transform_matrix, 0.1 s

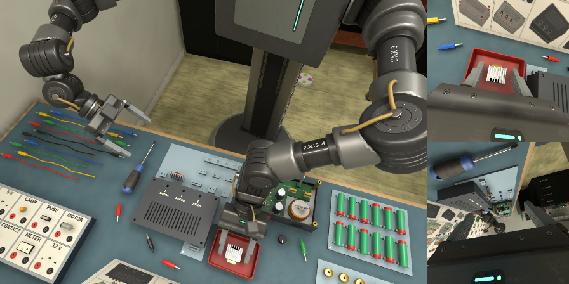R 563 -186 141, -16 75 -64, -98 -20 0, 110. L 679 193 32, 69 14 -71, 20 -98 0, 58. Base. Camera 777 200 719, -45 -28 -85, -50 86 -2
right matrix: 0.127 -0.980 -0.156 0.563 -0.632 -0.201 0.748 -0.186 -0.764 0.004 -0.645 0.141; gripper: 0.110
left matrix: 0.693 0.203 0.691 0.679 0.143 -0.979 0.144 0.193 0.706 -0.001 -0.708 0.032; gripper: 0.058
base: 0.000 0.000 0.000

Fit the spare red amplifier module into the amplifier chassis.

left matrix: 0.720 0.203 0.663 0.670 0.151 -0.979 0.136 0.191 0.677 0.003 -0.736 0.048
